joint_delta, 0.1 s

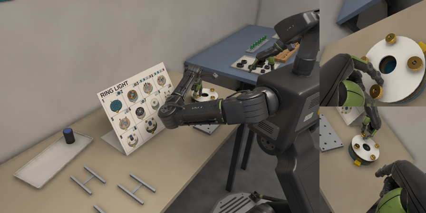R joints 89 85 -66 137 102 -68 10, 329 -231 1040, 0 2 -100, 71 71 1, 72, tips 15 -12 123, 15 105 124, 7 44 75, -10 40 67, -21 39 59. L joints 63 34 -62 104 61 -70 16, 503 55 907, 0 0 -100, -70 72 0, 3, tips -1 -34 124, 31 -60 125, 6 -44 72, -10 -41 64, -21 -40 57. Torso joints 384. Base. Camera -379 850 1614, 71 -44 -55, -54 -84 -2

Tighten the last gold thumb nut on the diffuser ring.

R500501500501500500500501t501500500i500500501m500500500r500500500l500500500 L500500500501500500500510t509508500i491492500m500500500r500500500l500500500 B500500500
